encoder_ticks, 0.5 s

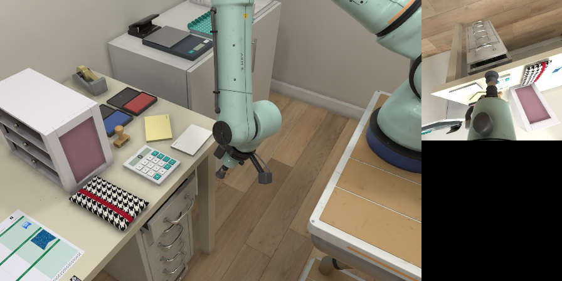R joints -7 57 29 133 38 -37 -18, 614 107 817, 35 15 -92, -3 99 15, 40. Camera 321 601 1458, 40 -62 -68, -84 -54 0
1964,2697,2373,3558,2479,1624,1845,40

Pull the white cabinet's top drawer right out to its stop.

1933,2961,2401,3527,2274,1179,1935,40
